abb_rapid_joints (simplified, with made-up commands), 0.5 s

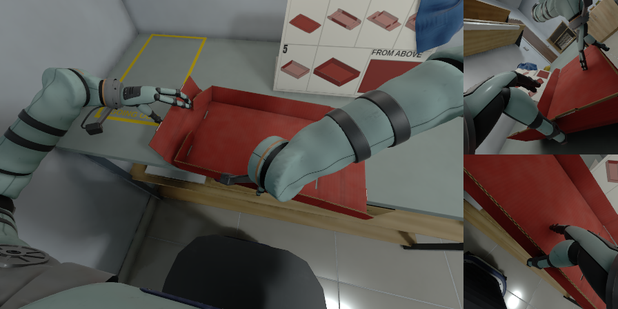R joints 115 35 -98 132 98 -88 155, 329 -8 806, -37 2 -93, 93 -7 -37, 79, tips 18 31 105, 21 117 86, 3 128 86. L joints 18 65 4 115 137 -67 -33, 457 241 891, 17 -48 -86, -29 81 -51, 81, tips 13 11 103, 18 -90 104, 3 -89 106. Torso joints 147. Base. Head 12 48. Camera 196 18 1237, 44 14 -89, 20 -98 -5
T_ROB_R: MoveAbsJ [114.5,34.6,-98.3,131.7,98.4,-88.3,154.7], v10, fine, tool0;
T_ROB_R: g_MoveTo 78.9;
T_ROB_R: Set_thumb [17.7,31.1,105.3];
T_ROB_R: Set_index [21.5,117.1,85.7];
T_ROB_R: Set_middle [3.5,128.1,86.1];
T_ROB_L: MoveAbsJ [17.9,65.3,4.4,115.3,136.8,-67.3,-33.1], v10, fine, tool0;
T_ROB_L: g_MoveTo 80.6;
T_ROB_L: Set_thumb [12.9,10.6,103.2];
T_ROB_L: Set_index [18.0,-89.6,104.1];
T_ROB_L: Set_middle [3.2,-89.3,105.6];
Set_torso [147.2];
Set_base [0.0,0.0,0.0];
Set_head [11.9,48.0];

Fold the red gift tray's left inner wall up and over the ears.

T_ROB_R: MoveAbsJ [112.9,35.3,-97.9,130.8,99.2,-86.8,151.8], v20, fine, tool0;
T_ROB_R: g_MoveTo 61.4;
T_ROB_R: Set_thumb [17.8,34.7,104.5];
T_ROB_R: Set_index [21.5,117.1,85.8];
T_ROB_R: Set_middle [4.5,113.5,98.6];
T_ROB_L: MoveAbsJ [22.0,64.2,0.9,113.0,138.3,-69.8,-34.2], v40, fine, tool0;
T_ROB_L: Set_thumb [13.2,10.2,103.8];
T_ROB_L: Set_index [18.4,-90.2,103.5];
T_ROB_L: Set_middle [3.2,-89.2,105.6];
Set_head [11.7,48.0];
